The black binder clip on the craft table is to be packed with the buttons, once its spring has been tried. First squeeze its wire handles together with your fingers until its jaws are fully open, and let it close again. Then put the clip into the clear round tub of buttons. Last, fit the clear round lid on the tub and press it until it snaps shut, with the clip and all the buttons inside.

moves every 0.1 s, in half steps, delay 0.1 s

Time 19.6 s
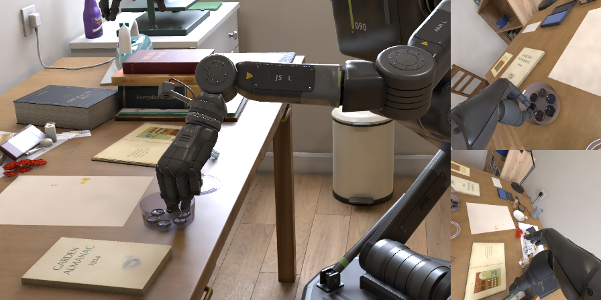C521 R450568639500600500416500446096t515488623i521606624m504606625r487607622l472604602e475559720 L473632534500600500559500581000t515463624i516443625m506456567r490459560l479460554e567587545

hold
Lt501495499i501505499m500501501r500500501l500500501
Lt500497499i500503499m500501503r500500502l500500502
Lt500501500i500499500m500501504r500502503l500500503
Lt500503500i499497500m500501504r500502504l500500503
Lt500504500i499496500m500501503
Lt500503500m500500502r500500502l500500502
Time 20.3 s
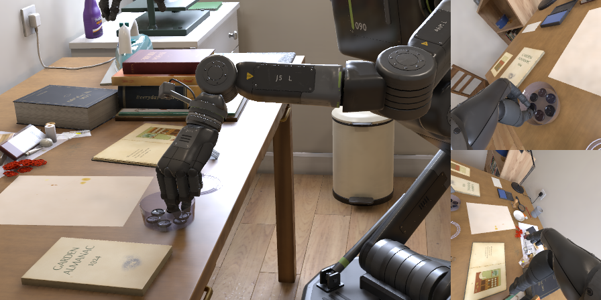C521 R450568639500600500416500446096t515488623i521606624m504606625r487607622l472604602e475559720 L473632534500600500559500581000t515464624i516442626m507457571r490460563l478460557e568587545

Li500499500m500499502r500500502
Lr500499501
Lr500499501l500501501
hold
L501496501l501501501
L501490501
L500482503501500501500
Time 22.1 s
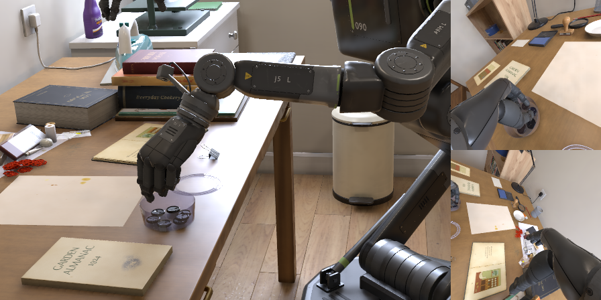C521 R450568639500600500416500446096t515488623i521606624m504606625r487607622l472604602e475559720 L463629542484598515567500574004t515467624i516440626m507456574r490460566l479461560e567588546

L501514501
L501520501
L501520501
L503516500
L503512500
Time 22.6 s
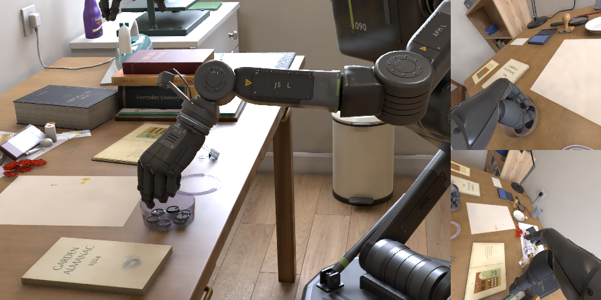C521 R450568639500600500416500446096t515488623i521606624m504606625r487607622l472604602e475559720 L463632542484598515567500574004t515467624i516440626m507456574r490460566l479461560e567590547

L503506500
L503504500
hold
hold
hold
hold
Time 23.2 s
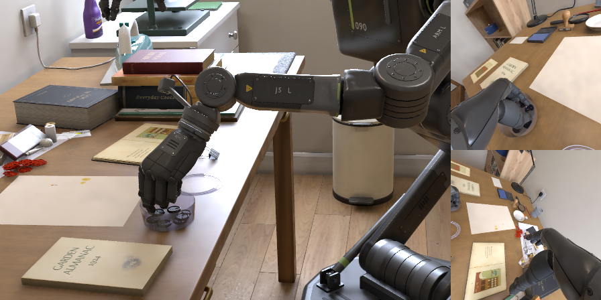C521 R450568639500600500416500446096t515488623i521606624m504606625r487607622l472604602e475559720 L463635542483598515567500574003t515467624i516440625m507456574r490460566l479461560e567591547

L501500501
Li499499500
hold
L503500500
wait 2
Lt500495500i500504500
hold
Lt500495500i500505500
Lt500495500i500501500
Lt500499499i500503499
Lt500495498i501507498m500500499r500500499l500500499
L503502500t501491497i502510497m500500497r500500497l500500497
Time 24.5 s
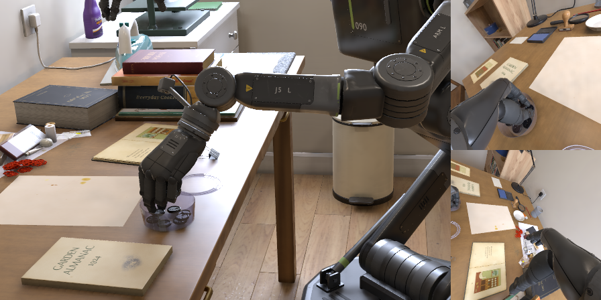C521 R450568639500600500416500446096t515488623i521606624m504606625r487607622l472604602e475559720 L463634542483598515567500574000t515463625i516442626m507456574r490460566l479461560e567591547

Lt501491497l501500497
Lm500500497r500500497
Lm500500497r500500497l501499497
L501496501m500500497
L501490501m500500497r500500497l500500498
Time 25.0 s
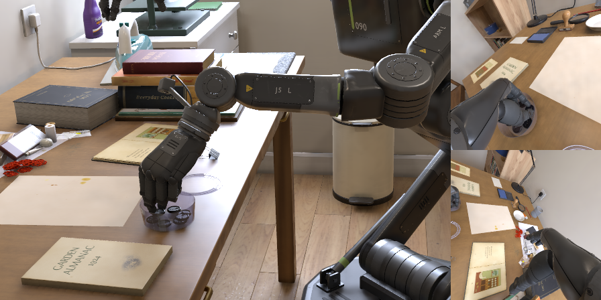C521 R450568639500600500416500446096t515488623i521606624m504606625r487607622l472604602e475559720 L463635542483598515567500574000t515463624i516443626m507456569r491460561l480460556e567591547

L501482501m500500497r500500497l500500498
L503474500501502501500t500494498i500507497m500500497l500500498
L503476497501508501500t500495499i500505498r499499499l500499499
L503482494500516500500m500500501r499498500
L502490491500526500500r499499501l500499501
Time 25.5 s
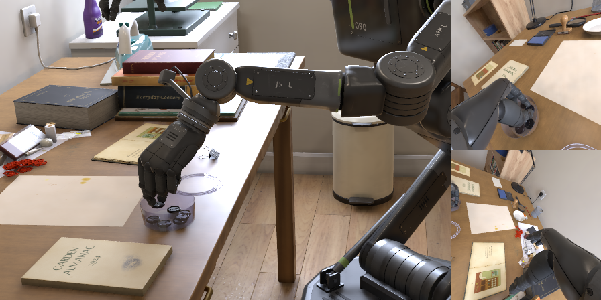C521 R450568639500600500416500446096t515488623i521606624m504606625r487607622l472604602e475559720 L463631542484597516569500572000t515464625i516443626m507456565r490459558l479460553e567590546

L505494488500534500500
L506498487500538500500
L504498487499538501500
L502498489500538500500
L504498490500538500500
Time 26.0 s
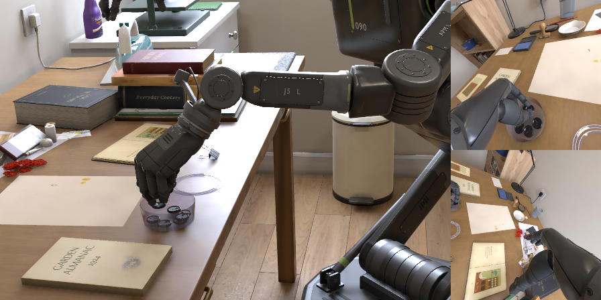C521 R450568639500600500416500446096t515488623i521606624m504606625r487607622l472604602e475559720 L463630539489598519587500549000t515463625i516443626m507456567r490459559l479459554e569589545

L504496490501540501500
L505498488501538501500
L504498487500538500500
L504498487499538501500
L501496490499538501500
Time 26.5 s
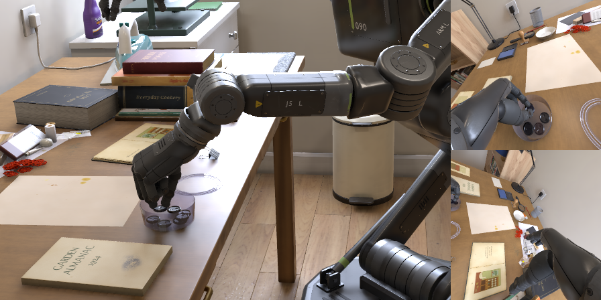C521 R450568639500600500416500446096t515488623i521606624m504606625r487607622l472604602e475559720 L464630536496597522598500518000t515463625i516443626m507456567r490459559l478459554e566587546

L504498490500538500500
L502498491499534499500t501493498i501507498
L502496491499528501500t501492497m500500499
L504496496499524501500t501491497i502509497r500499499l500500499
L508498500499516499500t501491497m500499498r500499498l500500498e450452546
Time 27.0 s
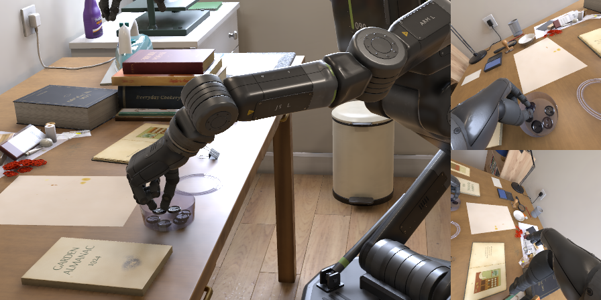C521 R450568639500600500416500446096t515488623i521606624m504606625r487607622l472604602e475559720 L464630534502597523599501489000t515463625i516443626m507456566r490459559l478459554e556581554

L509498505499508499500m500499498l500499498
Lt501492497i501508497m500499498r500499498e495496506
Lt500495498i500506498l501500500
Li500505498m500501502r500500501l501501501
Lr500501502l501501502
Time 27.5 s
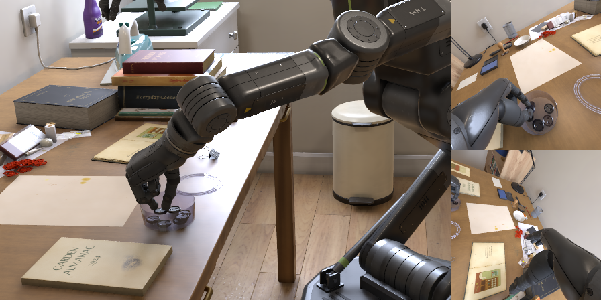C521 R450568639500600500416500446096t515488623i521606624m504606625r487607622l472604602e475559720 L464630534504597522599500484000t515464624i516443626m507455564r490457557l478459552e550575560

Lm500501503r500501503
hold
hold
L506498500493506502500e511512488
L507500498486512504500
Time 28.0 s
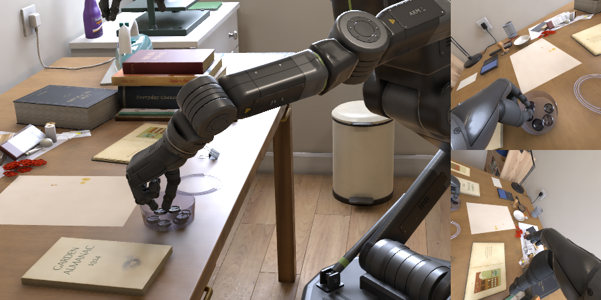C521 R450568639500600500416500446096t515488623i521606624m504606625r487607622l472604602e475559720 L464630534504598522599500484000t515464624i516443625m507456567r490458560l479459554e550575560

L508504497481518507500
L510504495481520507500
L508504497482516505500
L506504500489510503500
L504506501
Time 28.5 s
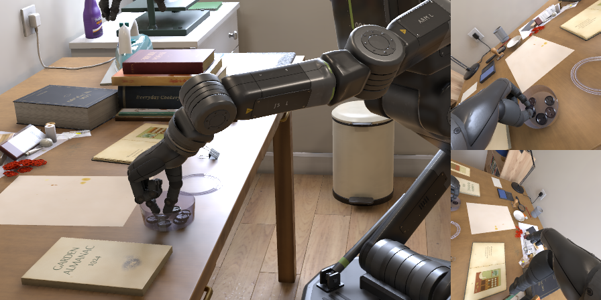C521 R450568639500600500416500446096t515488623i521606624m504606625r487607622l472604602e475559720 L465632532502600505595500470000t515464624i516443625m507456567r490458560l479459554e556581554

L503504500
hold
hold
hold
hold
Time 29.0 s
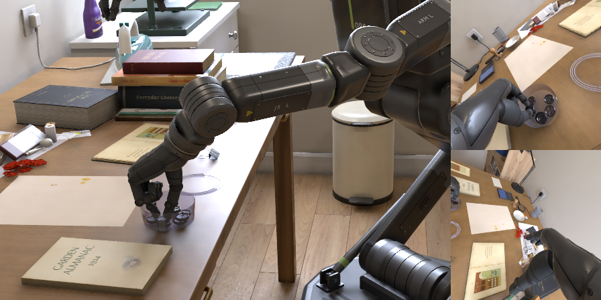C521 R450568639500600500416500446096t515488623i521606624m504606625r487607622l472604602e475559720 L465633532501600505595500469000t515464624i516443625m507456567r490458560l479459554e555581554

hold
L506496503
hold
hold
hold
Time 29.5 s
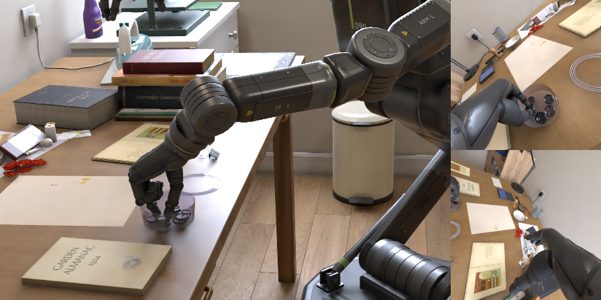C521 R450568639500600500416500446096t515488623i521606624m504606625r487607622l472604602e475559720 L465633532501600505595500469000t515464624i516443625m507456567r490458560l479459554e556581554

Lm500500501l501500501
Lt500497499i500503499m500500502r500501502l500500502
Lt500501500i500499500m500500505r500500502l500500503
Lt500503500i499497500m499500505r500499503l500500503
Lt500503500m499501504r500500502
Lm500500502r500500502l500500502
Li500499500m500500501l500501501
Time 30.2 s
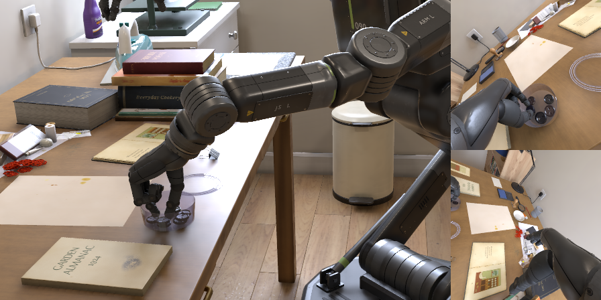C521 R450568639500600500416500446096t515488623i521606624m504606625r487607622l472604602e475559720 L465633532501600505595500469002t515466624i516441625m506456573r490458563l479459558e556581554

Lr500501501
L504496501r500501501l500501501
L504490501r500501501
L504484504r500501501
L508480512504498498500
L511482524508494497500l501500500
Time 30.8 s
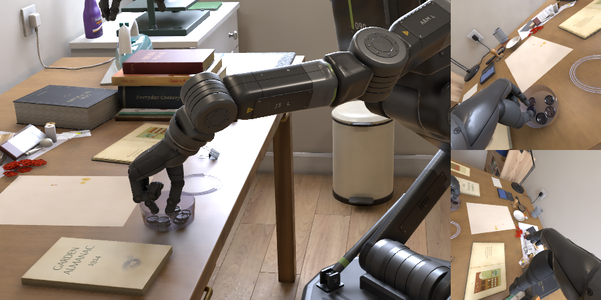C521 R450568639500600500416500446096t515488623i521606624m504606625r487607622l472604602e475559720 L466630533502600506595500469003t515466624i516440625m506456574r490460566l478461559e557581552

L516488536515490495500
L519492547520488496500
L518496546520488496500
L516496539517490496500
L510496522
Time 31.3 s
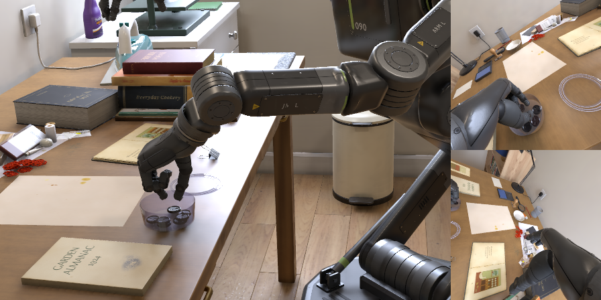C521 R450568639500600500416500446096t515488623i521606624m504606625r487607622l472604602e475559720 L469629542504598519597500478003t515467624i516440625m506456574r490460566l479461559e563586548

hold
L503498503503500500500
hold
hold
L500506500
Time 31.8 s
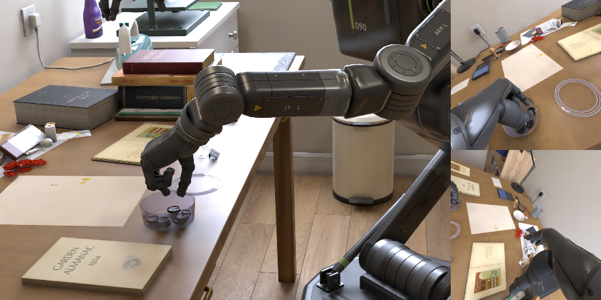C521 R450568639500600500416500446096t515488623i521606624m504606625r487607622l472604602e475559720 L469629545505597523598500479003t515467624i516440625m506456574r490460566l479461559e565587547

L499514499
L499522499
L501520499
L503516500
L503510500
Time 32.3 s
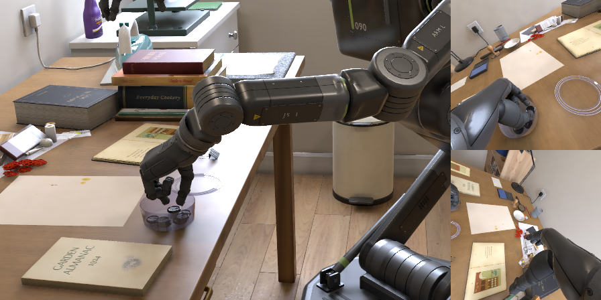C521 R450568639500600500416500446096t515488623i521606624m504606625r487607622l472604602e475559720 L469633544505597523598500479003t515467624i516440625m506456574r490460566l479461559e564589549

L503508500
hold
hold
hold
Lt500496500i500504500
hold
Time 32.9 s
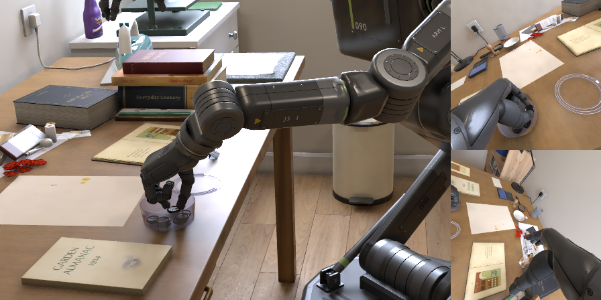C521 R450568639500600500416500446096t515488623i521606624m504606625r487607622l472604602e475559720 L469635544504597523598500479003t515466624i516440625m506456574r490460566l479461559e564589549

Lt500495500i500505500
Lt500496500i501505500
Lt500498499i500503499
Lt500493498i501507497m500500498r500499498l500500498
Lt501492497i502509496m500500497r500500497
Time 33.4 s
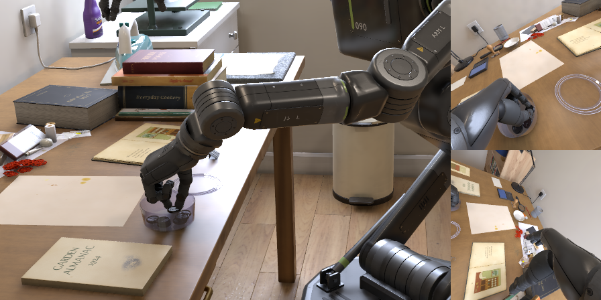C521 R450568639500600500416500446096t515488623i521606624m504606625r487607622l472604602e475559720 L469634544504597523598500479000t515464625i516444626m506456574r490460566l479461559e564589549

L504502501m500500497r500500497l501500497
Lm500500497r500500497
Li501509497m500500497r500500497l501499498
Lm500500497r500500497l500500498
L503500500
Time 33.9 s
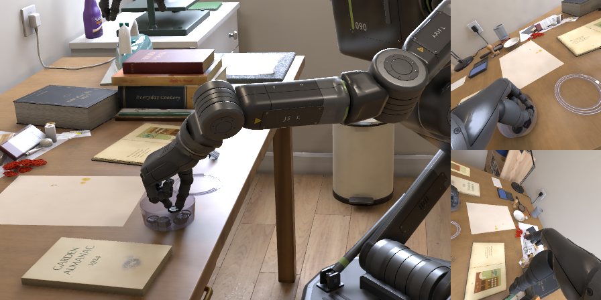C521 R450568639500600500416500446096t515488623i521606624m504606625r487607622l472604602e475559720 L469635544504597522598500479000t515464624i516444626m506456569r490460561l479460555e564589549

L503496500m500500497r500500497l500500498
L503490500
L503480500t500493498i501507498m500500497r500499498l500499498
L503474500t500495498i500505498m500499498
L504476498499494499500t500496499i500504499m500499500r499498500l500499500
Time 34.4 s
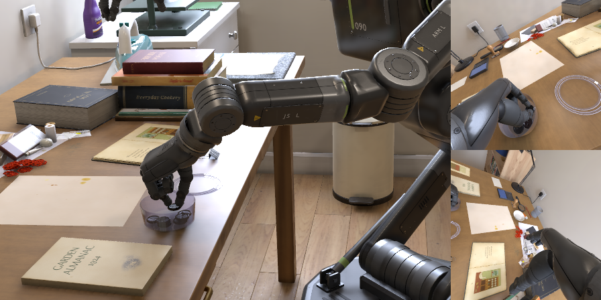C521 R450568639500600500416500446096t515488623i521606624m504606625r487607622l472604602e475559720 L469633544505597522598500479000t515464624i516444626m506456565r490460558l479460552e564589549

L504482496499486499500m500500502r499499502l500500501e512492487
L504488493500474500500l500500502e523498480
L507494490499466501500
L509498490499462501500
L509498490499462501500
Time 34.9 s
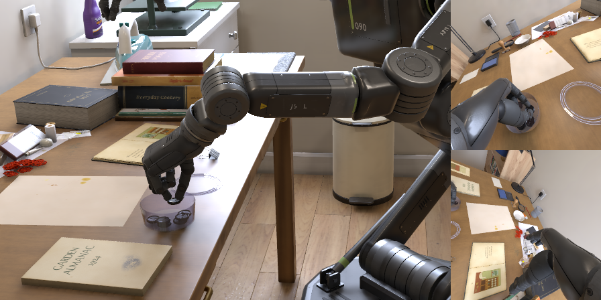C521 R450568639500600500416500446096t515488623i521606624m504606625r487607622l472604602e475559720 L469630542501598522600500498000t515464624i516444626m506456567r490458560l478459554e568588545

L508498488500462500500
L507496490500460500500
L508498488500460500500
L508498491499460499500
L508498488499462499500
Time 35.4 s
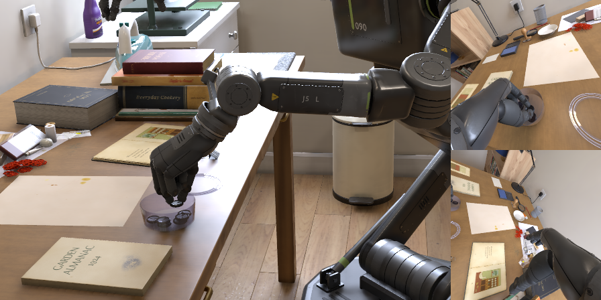C521 R450568639500600500416500446096t515488623i521606624m504606625r487607622l472604602e475559720 L471630539493598520594500534000t515464624i516444626m506456567r490458560l478459554e576590541

L507498490499462499500
L508498488499460499500
L508498488499460499500e499496499
L508498488499460501500e496496502
L508498488499462501500e493498505
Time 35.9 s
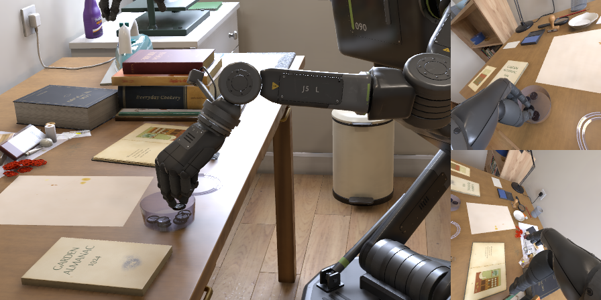C521 R450568639500600500416500446096t515488623i521606624m504606625r487607622l472604602e475559720 L472630536489598516579499561000t515464624i516444626m506456567r490458560l478459554e577590540

L505496491500462500500e488500508
L507500493499464499500
L504504496499476499500
L503508497499488499500
L501510499
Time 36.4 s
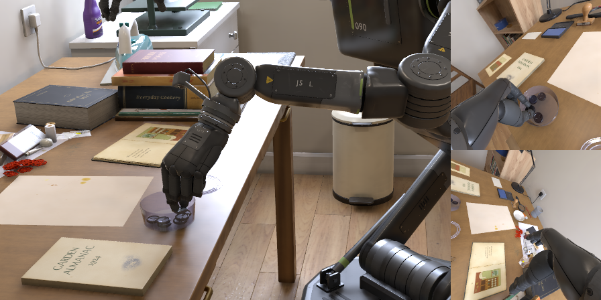C521 R450568639500600500416500446096t515488623i521606624m504606625r487607622l472604602e475559720 L473630534485598511560500580000t515464624i516444626m506456567r490458560l478459554e575590541

L503506500
L503502500
hold
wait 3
L500500500
hold
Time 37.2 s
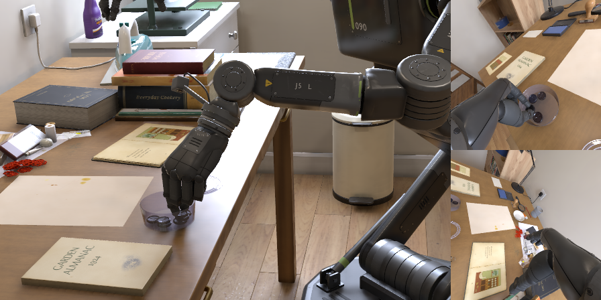C521 R450568639500600500416500446096t515488623i521606624m504606625r487607622l472604602e475559720 L473632534485598511559500581000t515464625i516444626m506456567r490458560l478459554e574590542

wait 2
Li501504498m500500502r500500501l501501501
Lt500499499i500501499r500501503l501501502
Lt500501500i500497500m500499504r500501505l501501504
Lt500502500i499496500m500500502r500501505l500501504
Lt500503500i499496500m500500502
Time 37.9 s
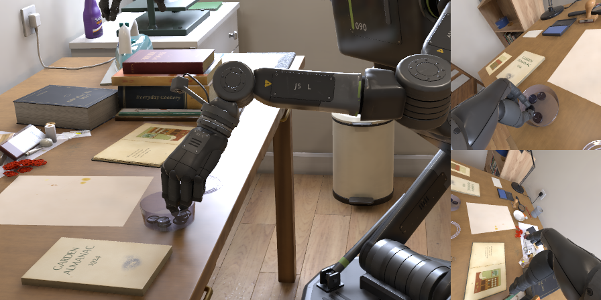C521 R450568639500600500416500446096t515488623i521606624m504606625r487607622l472604602e475559720 L473632534485598511559500581000t515464624i516443625m506455570r490460564l479461557e574590542

Li499496500m500500502
Lt500503500i500498500m500500502
hold
L503494500i500501500m500501501
L503486500t500497500i500502500m500501501
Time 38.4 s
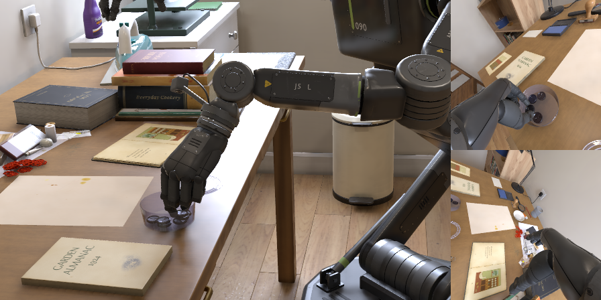C521 R450568639500600500416500446096t515488623i521606624m504606625r487607622l472604602e475559720 L473632534485598511559500581005t515467624i516439625m506456573r490460566l478461559e574590542

L501474499t501494499i501505499m500501498r500499498l501499498
L501462499t501493498i501506498m500500497r500500497
L503460500t500502500i500498500m500500501r500500501l500500501
L501466501t499504501i499496501r500500502
L501478501r500500502
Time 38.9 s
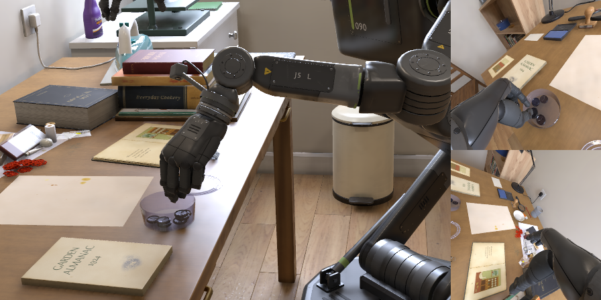C521 R450568639500600500416500446096t515488623i521606624m504606625r487607622l472604602e475559720 L473626533485598511559500581000t516464623i516443624m506456572r490460565l478461559e574588541

hold
Ll501500500
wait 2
L505496507499506501500t500506500i499494500
L505492515497514503500t500512500i499488500
L507490525496526502500t500516500i499484500
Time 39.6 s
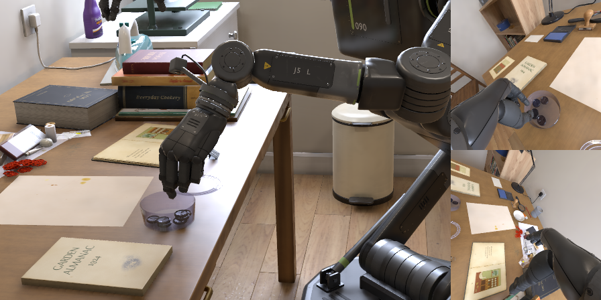C521 R450568639500600500416500446096t515488623i521606624m504606625r487607622l472604602e475559720 L473624534485598511561501579008t515469624i515437625m506456574r490460566l479461560e575587540

L507488534494534503500t500513500i500487500
L508488539494538503500
L508488539494540503500e518494489
L508486539494540503500
L508486539492542503500
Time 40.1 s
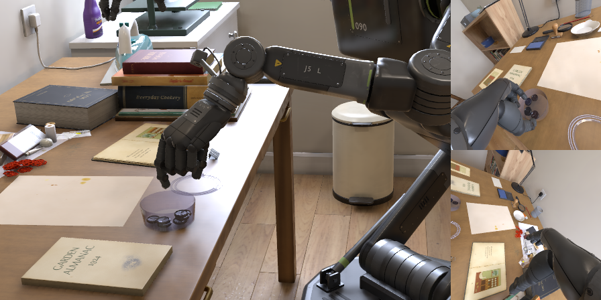C521 R450568639500600500416500446096t515488623i521606624m504606625r487607622l472604602e475559720 L474621542486598511580505560030t515484624i515422625m506456574r490460566l479461560e578587538

L509486541492542503500
L509486541494540503500
L509486538494540503500
L508486539494540503500
L508486539494540503500
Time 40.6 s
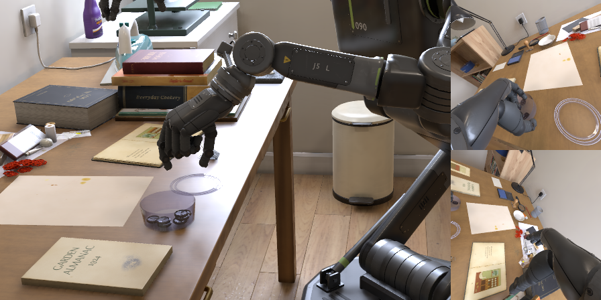C521 R450568639500600500416500446096t515488623i521606624m504606625r487607622l472604602e475559720 L476618552487599509596511525031t515485624i515422625m506456574r490460566l479461560e582586536

L509486541494540503500
L509486541492542503500
L509486541492542503500
L508486539494540503500
L508486539494540503500
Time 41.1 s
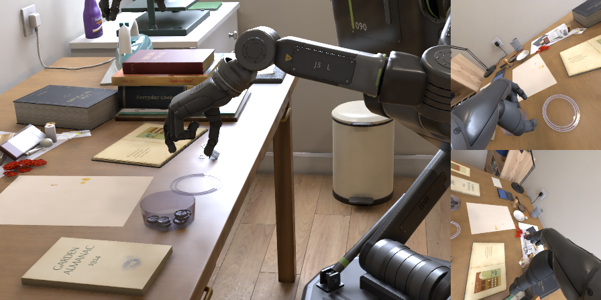C521 R450568639500600500416500446096t515488623i521606624m504606625r487607622l472604602e475559720 L477615562487599507599513489031t515485624i515422625m506456574r490460566l479461560e582586536

L506486541494540503500e489492503
L508488542492540503500
L508494539493540502500
L509500541494540503500
L509504538494540503500
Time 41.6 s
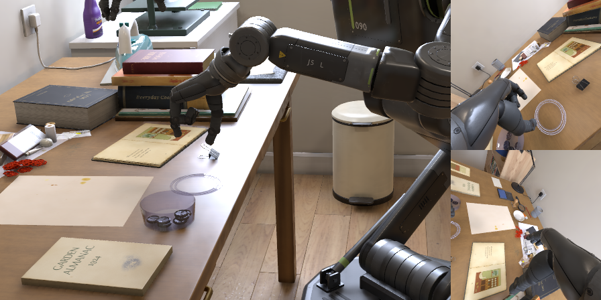C521 R450568639500600500416500446096t515488623i521606624m504606625r487607622l472604602e475559720 L479613571487599506590514459031t515485624i515422625m506456574r490460566l479461560e579584537

L509506541493540505500
L509506538493540502500
L509506541493542502500
L508506539493540502500
L508506539493540505500
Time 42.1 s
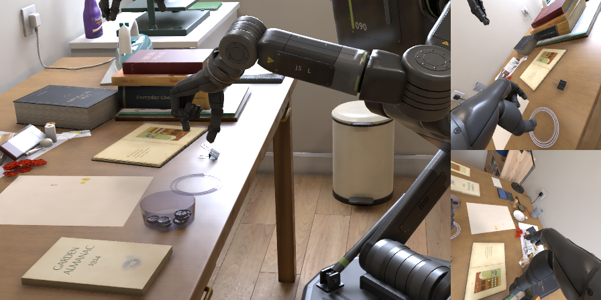C521 R450568639500600500416500446096t515488623i521606624m504606625r487607622l472604602e475559720 L480615581487599505570513430031t515485624i515422625m506456574r490460566l479461560e575586540

L509506538493540505500
L509506541494540503500
L509504541493540502500
L508504539493540502500e468494520
L509504538492540503500e468492520
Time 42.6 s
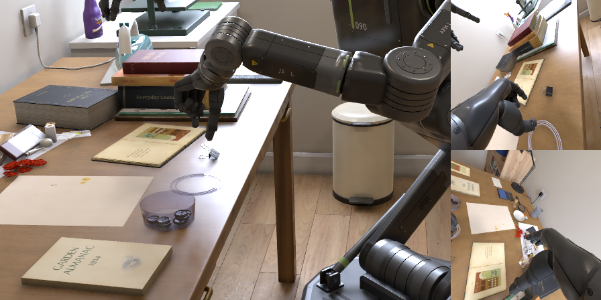C521 R450568639500600500416500446096t515488623i521606624m504606625r487607622l472604602e475559720 L482617592485599504538509408031t515485624i515422625m506456574r490460566l479461560e567587546

L509506538492540503500e469496523
L509506541493540505500e467498527
L509506541494540503500
L509506538493540502500
L509508535493538502500
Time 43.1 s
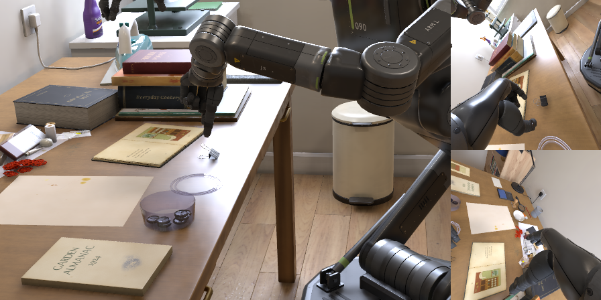C521 R450568639500600500416500446096t515488623i521606624m504606625r487607622l472604602e475559720 L483619601483599503508504400031t515485624i515422625m506456574r490460566l479461560e561586550

L507516528494530503500
L507522519496520502500
L506524511497512500500
L503520506
L503512500
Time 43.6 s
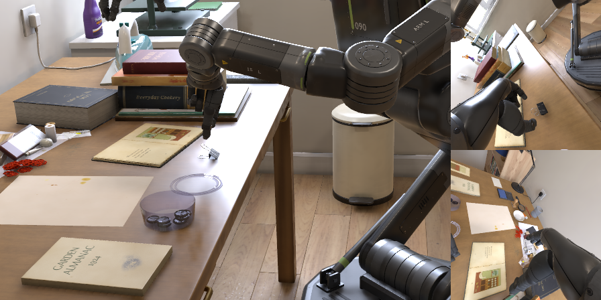C521 R450568639500600500416500446096t515488623i521606624m504606625r487607622l472604602e475559720 L484623607483599503484500401031t515485624i515422625m506456574r490460566l479461560e556587556

hold
hold
hold
L501508501
L501520501
L501532501
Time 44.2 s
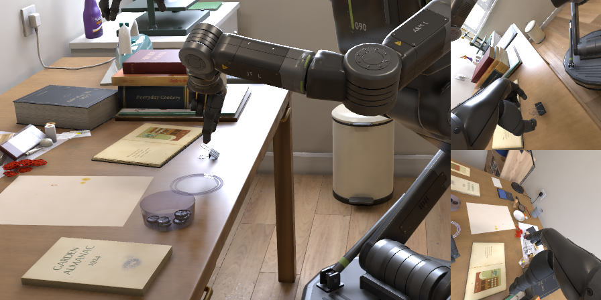C521 R450568639500600500416500446096t515488623i521606624m504606625r487607622l472604602e475559720 L484626607483599503484500401031t515485624i515422625m506456574r490460566l479461560e556588556

L500534500
L501532501
L503526500
L503518500
L501512499
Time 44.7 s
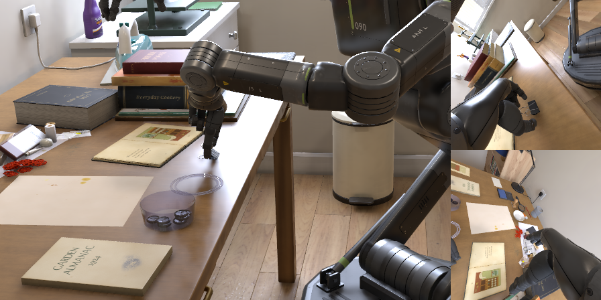C521 R450568639500600500416500446096t515488623i521606624m504606625r487607622l472604602e475559720 L484634608483599503484500401031t515485624i515422625m506456574r490460566l479461560e557593558

L503506500
hold
hold
hold
Lt500494500i500505500
Lt500488500i500511500
